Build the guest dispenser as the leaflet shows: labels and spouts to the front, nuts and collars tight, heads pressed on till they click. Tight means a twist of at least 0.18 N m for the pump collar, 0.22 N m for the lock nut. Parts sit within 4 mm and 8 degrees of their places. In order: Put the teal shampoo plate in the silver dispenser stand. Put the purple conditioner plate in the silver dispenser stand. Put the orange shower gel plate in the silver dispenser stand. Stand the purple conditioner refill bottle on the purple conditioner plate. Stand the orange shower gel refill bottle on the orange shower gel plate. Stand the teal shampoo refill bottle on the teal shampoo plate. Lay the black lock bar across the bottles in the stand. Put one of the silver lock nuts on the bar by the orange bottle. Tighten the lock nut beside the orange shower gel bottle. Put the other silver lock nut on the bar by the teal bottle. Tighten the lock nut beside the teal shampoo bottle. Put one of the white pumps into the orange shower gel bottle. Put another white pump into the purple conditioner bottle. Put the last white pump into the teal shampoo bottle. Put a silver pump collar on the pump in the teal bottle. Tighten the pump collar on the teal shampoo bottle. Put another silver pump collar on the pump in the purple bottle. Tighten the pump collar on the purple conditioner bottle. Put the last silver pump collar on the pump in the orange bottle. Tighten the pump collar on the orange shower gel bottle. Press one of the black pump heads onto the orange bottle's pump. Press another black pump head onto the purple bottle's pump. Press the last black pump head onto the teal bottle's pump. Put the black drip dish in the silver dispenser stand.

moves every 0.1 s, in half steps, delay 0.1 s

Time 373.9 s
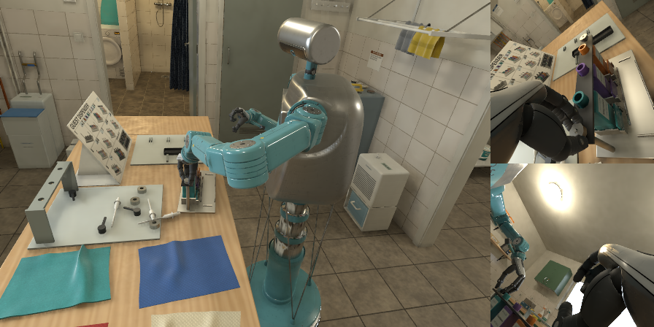C530 R494635565449537423479407469022t517521606i517572608m506544574e584654586 L459650471500600501556501417016t515469624i524439625m506437625e505583388

hold
hold
hold
L500500497498514499500e495490503
L500500497498528499500
L500500497500532500500
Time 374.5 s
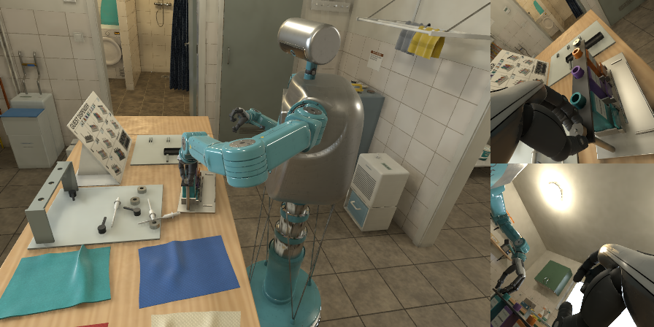C530 R494635565449537423479407469022t517521606i517572608m506544574e584655586 L459650471500600501547501412016t515469624i524439625m506437625e504582389

L500500497500532500500
L498502499500520500500
L498502499498508499500
hold
hold
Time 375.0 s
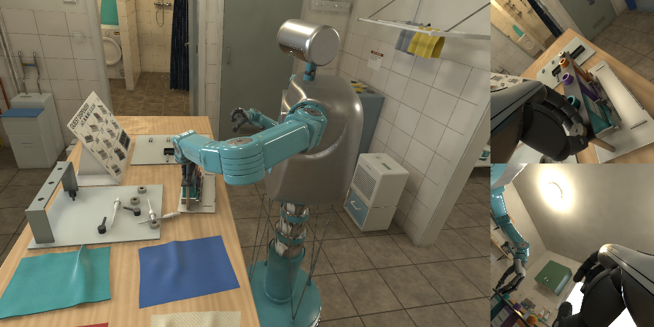C530 R494635565449537423479407469022t517521606i517572608m506544574e584655586 L459650471500600501528501404016t515469624i524439625m506437625e503582390

L498500499500514500500
L500500500500524500500
L500500500500520500500
hold
hold
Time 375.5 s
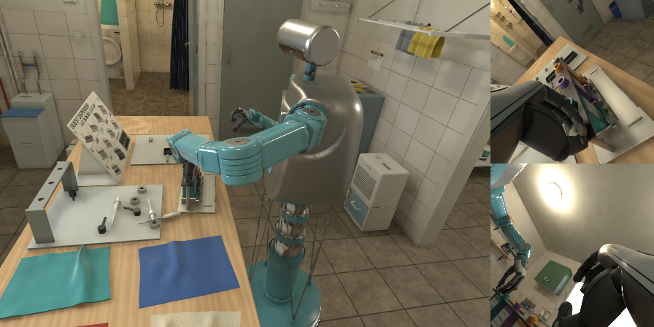C530 R493635565449537423479407469022t517521606i517572608m506544574e584655586 L459650471499600501517501401016t515469624i524439625m506437625e502583391

hold
L498500499498512499500
L498500499498524499500
L498500499500520500500
hold
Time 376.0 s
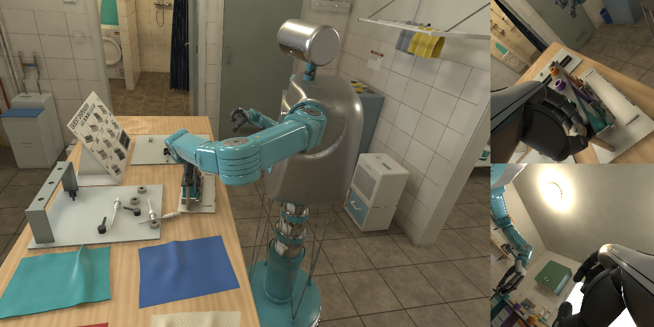C530 R494635565449537423479407469022t517521606i517572608m506544574e584655586 L459650471500600500508500400016t515469624i524439625m506437625e500583392

hold
hold
L498500499498514499500
L498498499500526500500
L500498500500520500500
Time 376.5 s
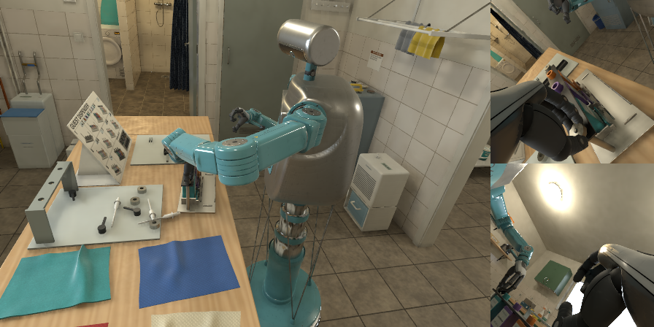C530 R494635565449537423479407469022t517521606i517573608m506544574e584655586 L459650471500600501501501400016t515469624i524439625m506437625e500584392

hold
hold
hold
L500500500500516500500e492494509
L500500500500526500500t501474490m499515493
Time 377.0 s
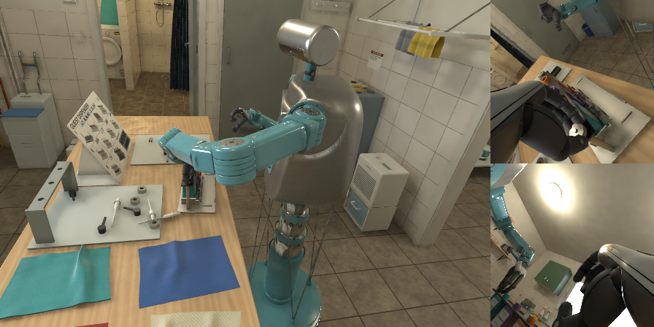C530 R493635565449537423479407469022t517521606i517572608m506544574e584655586 L459650471500600501491501400016t515469624i524439625m506437625e498584393

L499500502500520500500
hold
hold
L500498500
hold
L500498500500508500500
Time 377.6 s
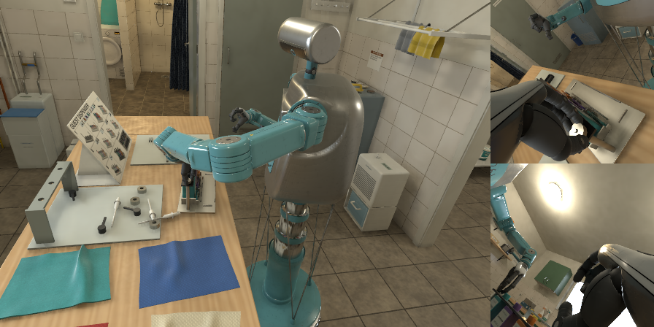C530 R493635565449537423479407469022t517521606i517572608m506544574e584654586 L459650471500600501480501402015t516469624i524439625m505438625e496584396

L500498500500520500500
L500498500500524500500
Lt498474490
hold
hold
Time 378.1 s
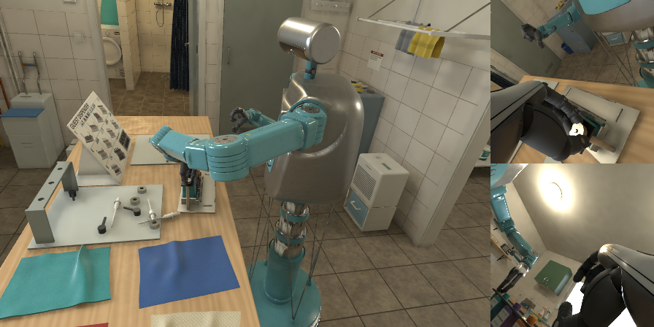C530 R493635565449537423479407469022t517521606i517572608m506544574e584654586 L459650471500600501468501405015t517469624i524439625m505438625e495585398

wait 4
L500498500500514500500
L500498500500526500500t496474490m500513494
L500498500500520500500
hold
hold
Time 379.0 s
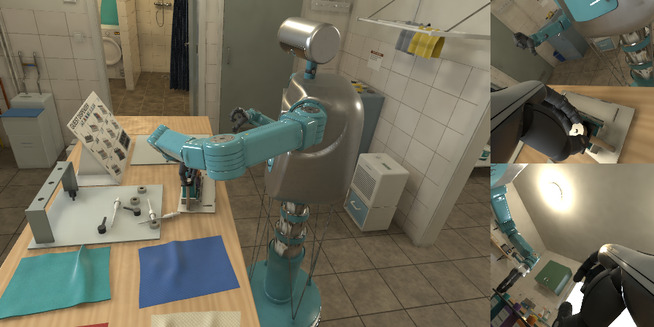C530 R493635565449537423479407469022t517521606i517572608m506544574e584654586 L459650471500600501458501409015t517469624i524439625m505438625e493586400

L500498500500516500500
L500498500500528500500
L500498500500520500500
hold
hold
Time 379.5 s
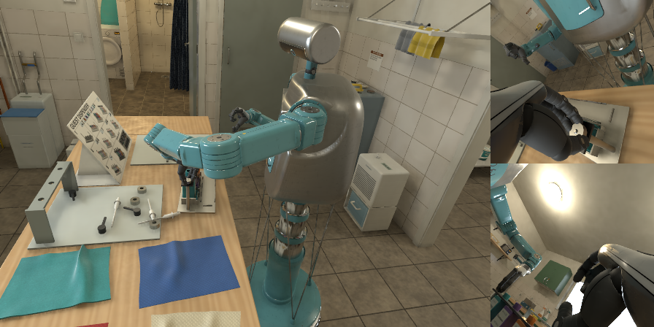C530 R493635565449537423479407469022t517521606i517572608m506544574e584654586 L459650471500600501447501415015t516469624i524439625m505438625e491586402

L500498500499516502500
L500500500499526502500
L500500500500520500500
Lt495474490e494494508
hold
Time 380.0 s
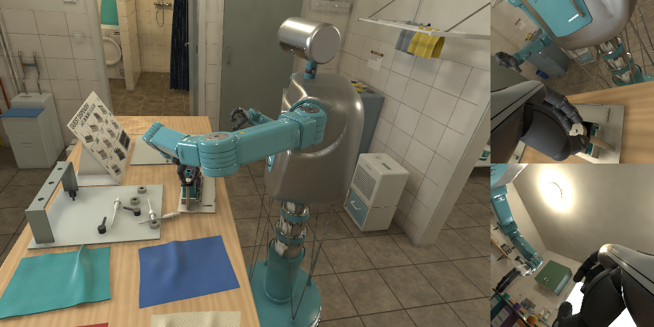C530 R493635565449537423479407469022t517521606i517572608m506544574e584654586 L459650471500600501437500422015t517469624i524439625m505438625e489587404

hold
hold
L500500500500516500500
L500500500500528500500
L499500502498522499500
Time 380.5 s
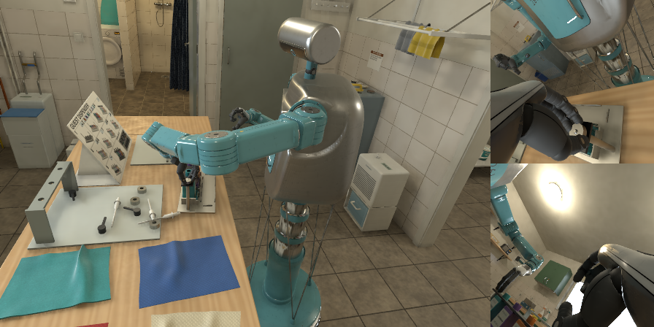C530 R494635565449537423479407469022t517521606i517572608m506544574e584654586 L459650471500600501434500425015t517469624i524439625m505438625e488586405

hold
Lt493474490
hold
hold
L500500500502514501500
L499500502502526501500
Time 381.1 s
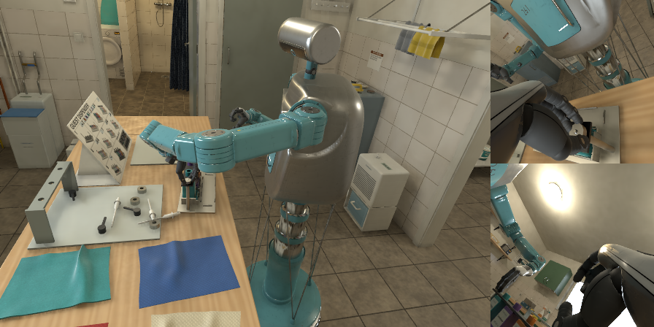C530 R494635565449537423479407469022t517521606i517572608m506544574e584654586 L459650471500600500427500431016t517470624i524439625m505439625e487586408

L499500502500520500500
hold
L499498504500504500500
Lt492474489i498511496m501514493
hold
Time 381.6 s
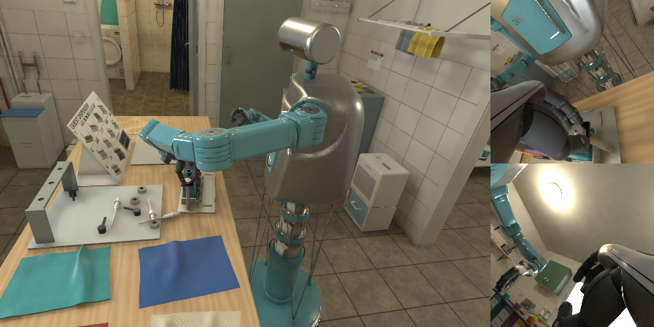C530 R494635565449537423479407469022t517521606i517572608m506544574e584654586 L460650470500600500420500440015t517469624i524440624m505438625e485587410

L497498503500508500500
L497498503500520500500
L499498504500524500500
hold
Lt501475491m499513494
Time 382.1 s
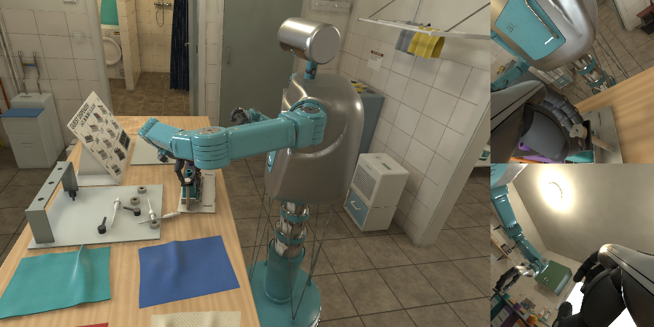C530 R493635565449537423479407469022t517521606i517572608m506544574e584654586 L459650471500600500414500449015t509469623i524439625m507438625e484587413

hold
Lt503475491
L502498501500504500500
L502498501502516501500
L500498500500526500500t504475491m500513494e490492518
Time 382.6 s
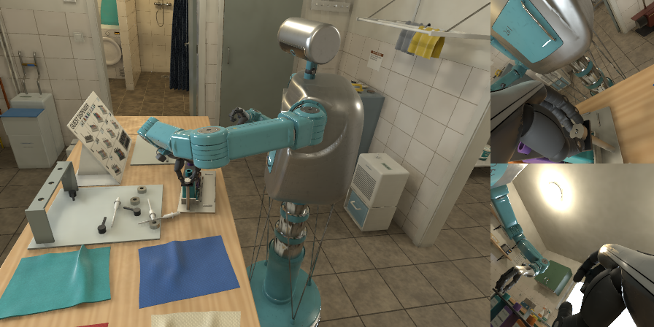C530 R493635565449537423479407469022t517521606i517572608m506544574e584654586 L459650471500600500412500452015t509469624i524439625m506438625e484587413

L500500500500520500500
hold
L501498498t502474490i497513495
hold
hold
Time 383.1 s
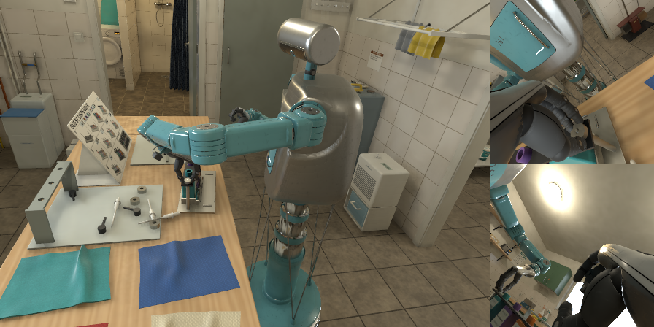C530 R493635565449537423479407469022t517521606i517572608m506544574e584655586 L459650471500600501408500462015t512470624i524439625m506439624e482586416

L501500498500514500500t503474490i497514495
L501500498500526500500
L501500498500520500500
hold
hold
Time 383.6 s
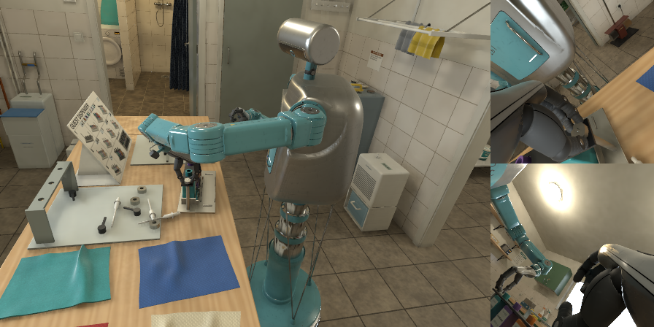C530 R493635565449537423479407469022t517521606i517572608m506544574e584655586 L459650471500600501404500473016t515470624i524438625m506440624e481586418

L503500497498502499500t500479493i498511496m500508496
Lt500493498i499504499m500503499
Lt500501500i500499500m500499500
Lt500501500i500499500
Lt500501500i500498500m500498500
Lt500501500i500497500m500498500
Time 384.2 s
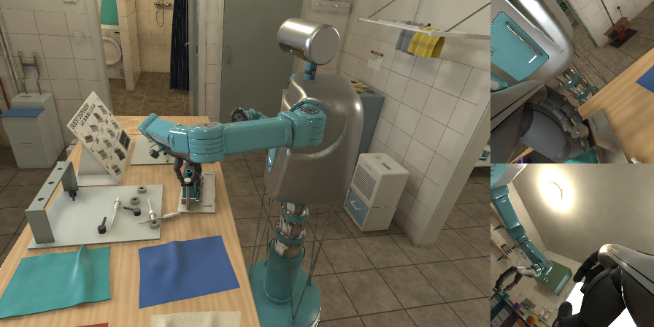C530 R493635565449537423479407469022t517521606i517572608m506544574e584655586 L459649471500600500404500473020t515473625i524437625m506438625e481586418

Lt500504500i500494500m500494500
Lt500508500i500492500m500490500
Lt501506500m500492500
Lt501503500
hold
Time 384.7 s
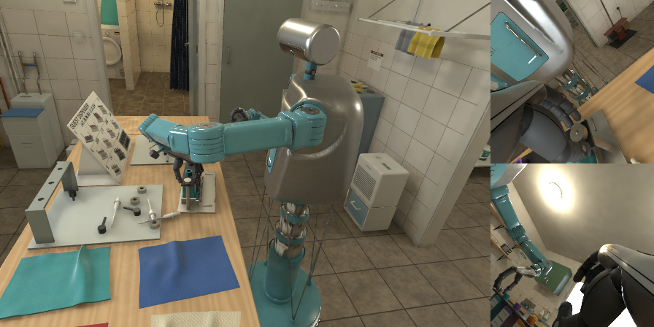C530 R493635565449537423479407469022t517521606i517573608m506544574e584655586 L460650471500600500404500474035t515479625i524429625m506428625e481586418

hold
hold
hold
hold
hold
L499502502
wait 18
L501490498500496500500
L503478500500492500500t500501500i500498500m500499500
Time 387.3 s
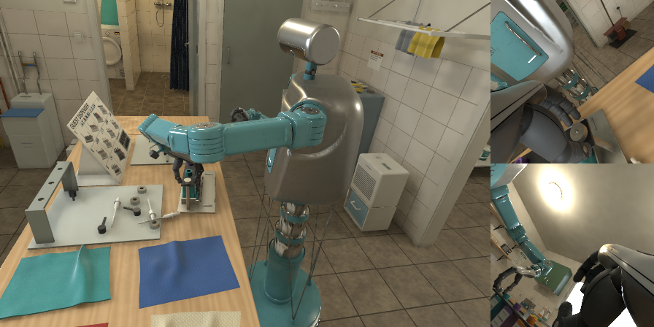C530 R493635565449537423479407469022t517521606i517572608m506544574e584655586 L459650471500600500404501473036t515479625i524428625m506427625e481586419

L500466500500486500500
L499462502500482500500m500498500
L498466509500478500500t500501500
L499476517500472500500e506484490
L498484527500468500500e504486493
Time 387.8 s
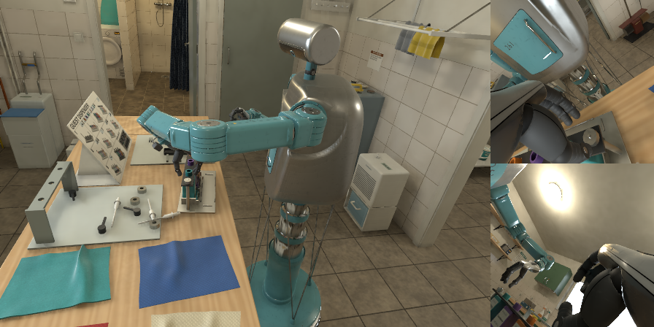C530 R493635565449537423479407469022t517521606i517572608m506544574e584655586 L459641472500600500409500458039t515480625i524426625m506425625e482583415

L496488533500464500500
L496494536500464500500
L498494537500464500500
L499496536500462500500
L499498536503462500500
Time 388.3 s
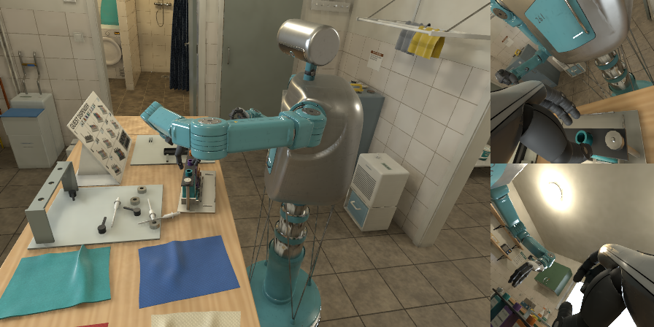C530 R493635565449537423479407469022t517521606i517572608m506544574e584655586 L459639481500600499427500431040t515480625i524426625m506425625e483581414

L499498536503464500500e505492494
L499498538502464501500
L499496538500464500500
L499498536500462500500
L497496534500462500500
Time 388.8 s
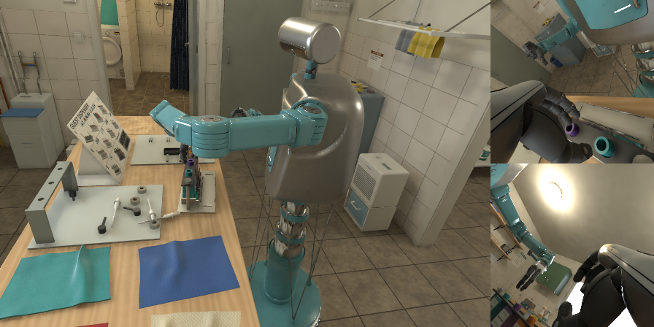C530 R494635565449537423479407469022t517521606i517572608m506544574e584654586 L458638491500600500455500411040t515480625i524426625m506425625e483580413

L500496537502464501500
L499496538502464501500e498480506
L496496539500464500500e497474510
L495498537500462500500e496474515
L498500537500462500500e495472519
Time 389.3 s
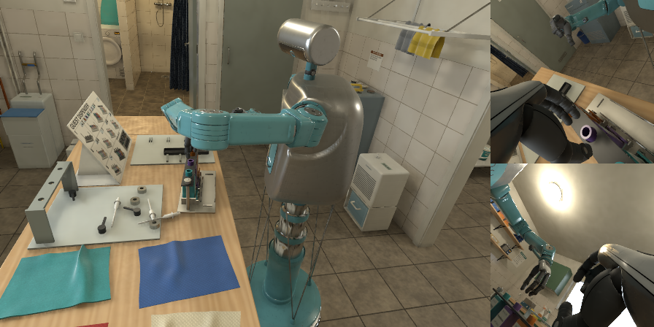C530 R493635565449537423479407469022t517521606i517572608m506544574e584655586 L457637501500600500487500401040t515480625i524426625m506425625e483576415

L500500537502462501500e495468522
L500498537502462501500e495462527
L499500538500464500500e495458535
L499504538501464498500e495454543
L499504538501462498500e497454547
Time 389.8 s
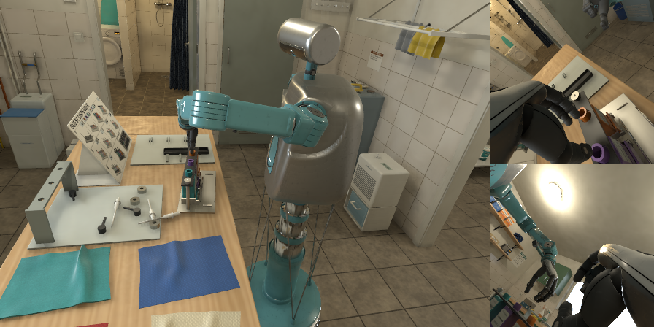C530 R493635565449537423479407469022t517521606i517572608m506544574e584655586 L457638511500600500521500402040t515480625i524426625m506425625e482567421

L500504537500462500500e494470547
L498502537500462500500e491490539
L498502537502462501500
L496506536502462501500
L498504537500462500500
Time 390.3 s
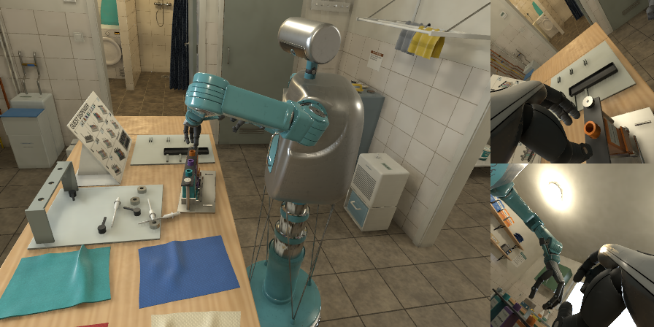C530 R494635565449537423479407469022t517521606i517572608m506544574e584654586 L457639520500600500553500415040t515480625i524426625m506425625e480560433

L498504537500462500500
L499506538502462501500
L498506537502462501500e495506556
L498504537500462500500
L498504537500464500500
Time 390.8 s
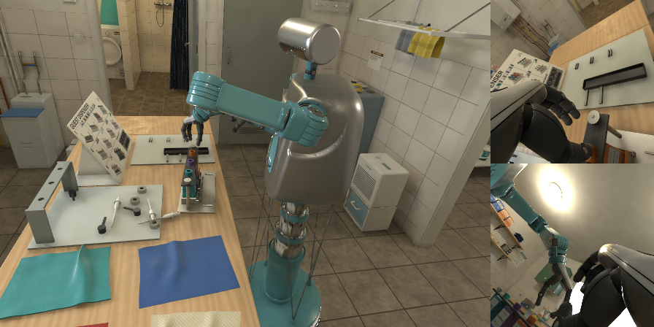C530 R493635565449537423479407469022t517521606i517572608m506544574e584655586 L456640530500600500578500438040t515480625i524426625m506425625e477563446

L499504533500466500500
L498508524500470500500
L499510517500476500500
L500514513500484500500
L501520508502490501500
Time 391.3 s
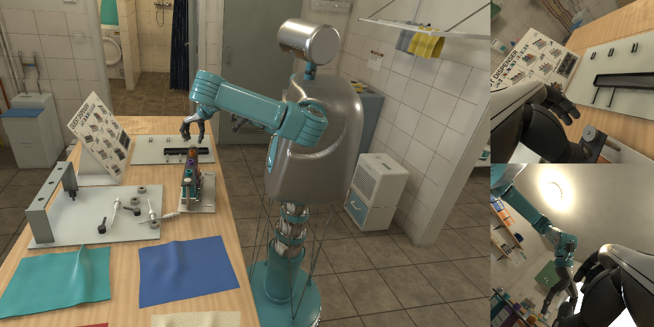C530 R493635565449537423479407469022t517521606i517572608m506544574e584655586 L455642537500600500592500461040t515480625i524426625m506425625e477565459

L501526506502494501500
L502528501500494500500
L500526500e500510513
L498520499500496500500
L499512502
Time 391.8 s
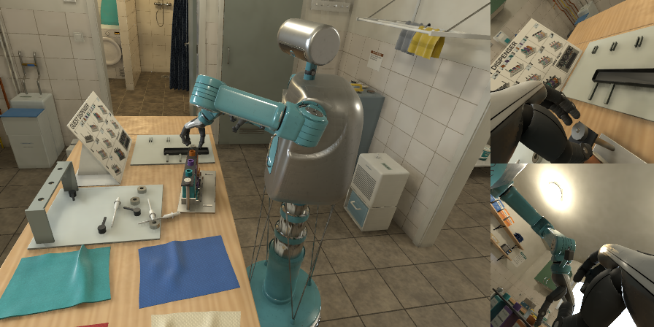C530 R493635565449537423479407469022t517521606i517572608m506544574e584655586 L455649538500600500594500467040t515480625i524426625m506425625e477569463

hold
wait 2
L498500499t500496500i500504500m500504500
L497498500t500494500i500505500
Li500505500m500504500
L499500502t500495500i500505500m500504500
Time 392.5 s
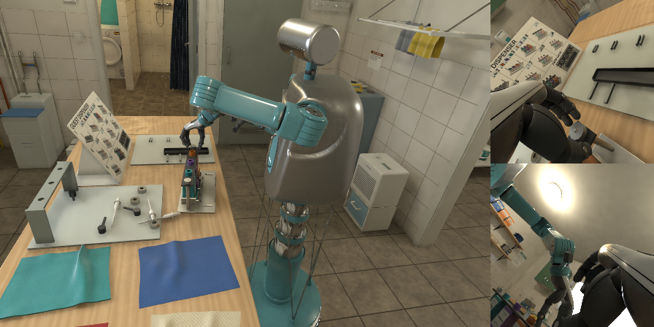C530 R493635565449537423479407469022t517521606i517572608m506544574e584655586 L455649538500600500595500467034t515478625i524429625m506428625e477570463

Lt500496500i500505500m500504500
Lt500496500i500505500m500504500
Lt500495500i500505500m500504500
Lt500495500i500505500m500504500
Lt500498500i500506500m500504500
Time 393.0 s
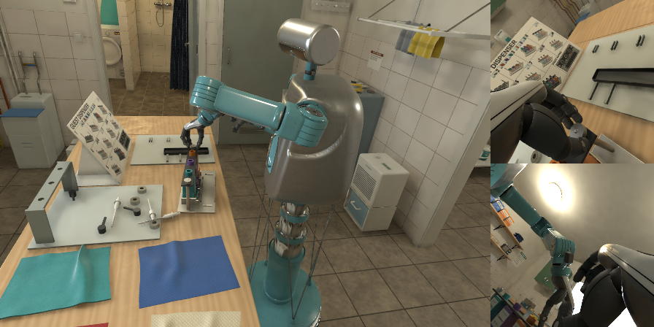C530 R493635565449537423479407469022t517521606i517572608m506544574e584655586 L455649538500600500595500467021t515471625i524436626m506434625e477570463

Li500501499m501500500
Lt501488496i499505498m500504498
Lt502477492i498510496m500509496
Lt503471488i497514495m499513494
Li497514495
Lt502473489i497514495
hold
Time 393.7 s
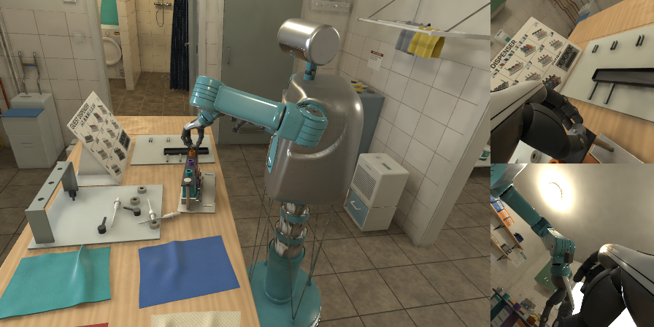C530 R494635565449537423479407469022t517521606i517572608m506544574e584655586 L455650539500600501594500467015t516468624i524438625m506436624e477570463

hold
L498498499500512500500
L497498497500524500500e495506478
L497500497500520500500e495506481
Le498504490
hold
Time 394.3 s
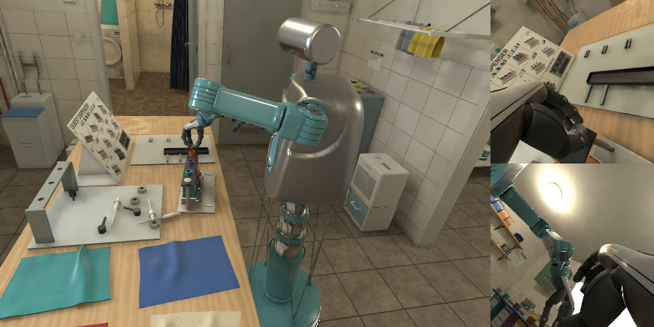C530 R494635565449537423479407469022t517521606i517572608m506544574e584654586 L455650538500600501590500457015t518468624i524438625m506437624e476571460

hold
L498498499
L498498499499508502500t499473489m500511496
L498498499499520502500
L498498499500522500500
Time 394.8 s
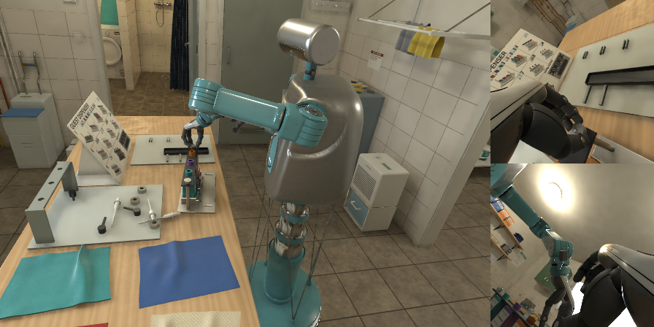C530 R493635565449537423479407469022t517521606i517572608m506544574e584655586 L455650538500600500588500453015t518468624i524438625m506437624e476571460

Lt497473489
hold
L500498500500502500500
hold
Lt495473489m500510496
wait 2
L500498500500514500500
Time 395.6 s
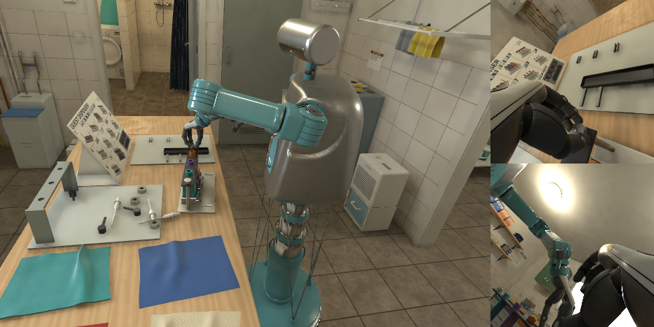C530 R493635565449537423479407469022t517521606i517572608m506544574e584655586 L455649538500600500584500446015t519468624i524438625m505438625e476571458

L499498502500526500500t494473489
L499498502502522501500
hold
L497498497500502500500t493474489i498511496m501511495
hold
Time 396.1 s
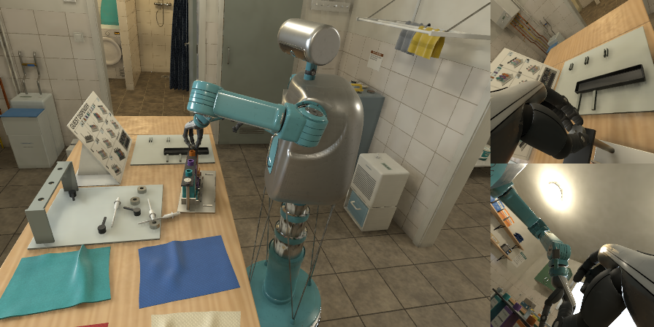C530 R494635565449537423479407469022t517521606i517572608m506544574e584655586 L455649539500600501577501436014t518468624i524440625m505437625e476571456

hold
L496498499500514500500e497508487
L496498499500526500500e496516476
L494498498500520500500e497512482
Lt491474489
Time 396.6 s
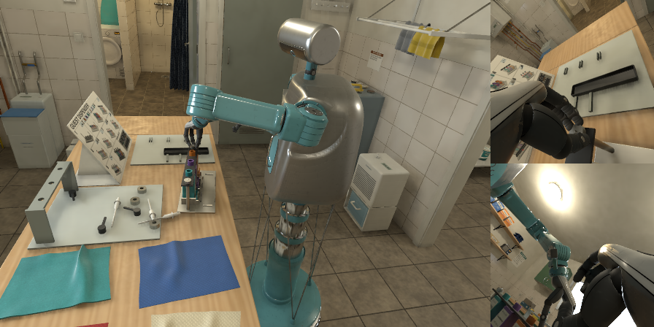C530 R493635565449537423479407469022t517521606i517573608m506544574e584655586 L455649539500600500570500428014t519468624i524441625m506436625e475573453

hold
hold
hold
L496500499500516500500
L496500499500526500500t490474489i499509497
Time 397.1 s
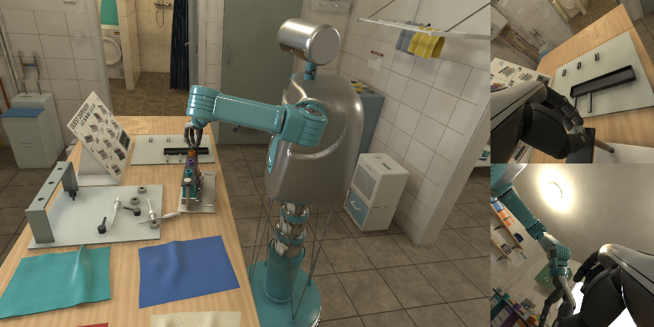C530 R494635565449537423479407469022t517521606i517572608m506544574e584655586 L455649539500600500568500427014t519468624i524441625m506436625e475573453

L494500498500520500500
L490500494499508502500i499504499m499513494
hold
hold
L488500495499514502500
